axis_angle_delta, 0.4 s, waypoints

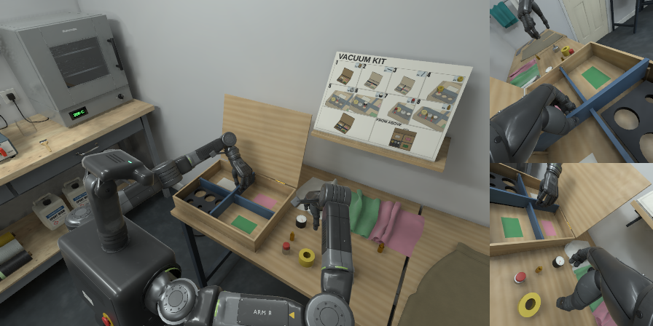R 542 -338 177, 0 1 -100, 77 64 0, 75, tips 15 1 125, 23 92 126, 6 92 126, -10 40 66, -22 39 59. L 615 38 72, -17 0 -98, 15 99 -3, 3, tips 15 -36 125, 22 -54 126, 4 -53 125, -12 -51 122, -27 -48 108. Base. Camera -85 -551 903, 63 49 -60, 58 -81 -6

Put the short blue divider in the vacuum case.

right gripper: 7.5; thumb: 0.0 0.0 0.0; index: 0.1 -0.1 0.0; middle: 0.0 0.1 0.0; ring: 0.0 0.0 0.0; little: 0.0 0.0 0.0
left position: 0.0 0.0 -1.0; rotation: -0.04 0.83 -0.56 0.1; gripper: 0.0; thumb: 0.4 -3.9 -2.0; index: -0.4 3.1 -1.8; middle: 0.0 0.5 -0.2; ring: 0.1 0.5 -0.2; little: 0.1 0.1 -0.1
